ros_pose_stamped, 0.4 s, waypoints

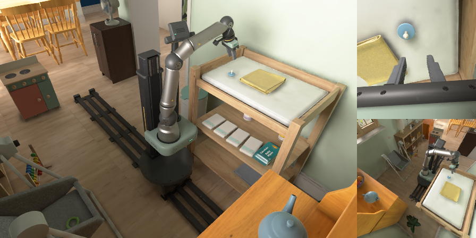R 147 431 1028, 9 33 -94, -97 25 0, 38. Base. Camera 971 -728 1689, -57 50 -65, 65 76 1
pose: {position: {x: 0.1472, y: 0.4310, z: 1.0279}, orientation: {x: -0.602, y: 0.780, z: 0.107, w: 0.138}}
gripper: {position: 0.0380}
base: {forward: 0.0000, left: 0.0000, turn_left: 0.000}

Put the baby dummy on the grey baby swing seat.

pose: {position: {x: 0.1536, y: 0.4287, z: 1.0100}, orientation: {x: -0.610, y: 0.777, z: 0.096, w: 0.119}}
gripper: {position: 0.0540}
